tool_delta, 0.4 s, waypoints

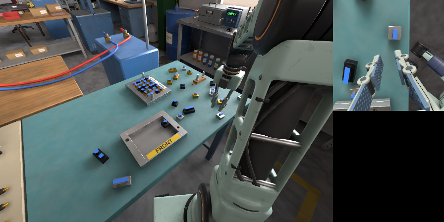R 247 442 464, -1 100 -1, 77 0 -64, 26. Base. Camera 542, 0 72 69, 100 0 0

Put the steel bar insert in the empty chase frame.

R543534517500501532500
